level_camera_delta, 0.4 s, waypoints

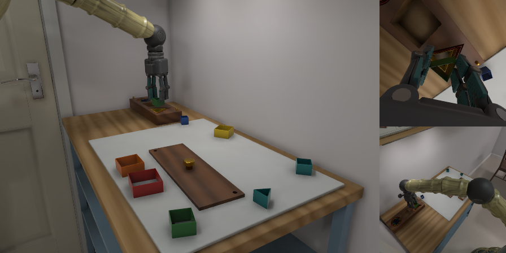R -135 257 1159, 0 100 0, 86 0 -51, 44. Base. Camera 358, -1 32 95, 100 2 0

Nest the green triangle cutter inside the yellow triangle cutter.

R498506501500500500495 B500500500
